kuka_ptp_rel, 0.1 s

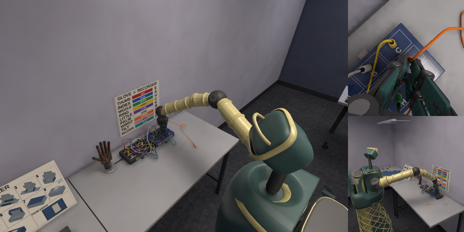R joints 110 18 28 63 -61 -54 87, 989 -326 78, 15 -26 -95, -84 -54 1, 11. Torso joints 655. Base. Camera -9 565 1152, 58 -58 -58, -70 -72 3

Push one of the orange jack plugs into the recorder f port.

PTP_REL {A1 -0.25, A2 -0.07, A3 -0.10, A4 -0.11, A5 0.02, A6 0.23, A7 0.04}
GRIP(0.0)
